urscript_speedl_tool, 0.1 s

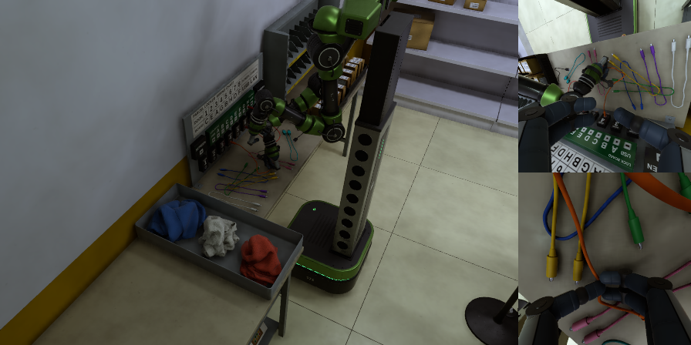R 75 1479 1682, -1 100 4, -59 -3 81, 0, tips 0 -8 128, 12 3 130, -12 3 130. L 16 1176 1548, 13 88 45, -63 43 -65, 22, tips 0 20 129, 12 -19 130, -12 -19 131. Base. Camera 1490, 1 67 74, 100 -1 0

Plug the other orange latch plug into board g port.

speedl(in_tool([0.034, -0.146, -0.003, 0.00, 0.00, 0.00]), a=5) # right
rq_move(255) # right
set_thumb([0.000, 0.000, 0.000]) # right
set_index([0.000, 0.000, 0.000]) # right
set_middle([0.000, 0.000, 0.000]) # right
speedl(in_tool([0.000, 0.000, 0.000, 0.00, 0.00, 0.00]), a=5) # left
rq_move(210) # left
set_thumb([0.000, 0.000, 0.000]) # left
set_index([0.000, 0.000, 0.000]) # left
set_middle([0.000, 0.000, 0.000]) # left
set_base([0.000, 0.000, 0.00])
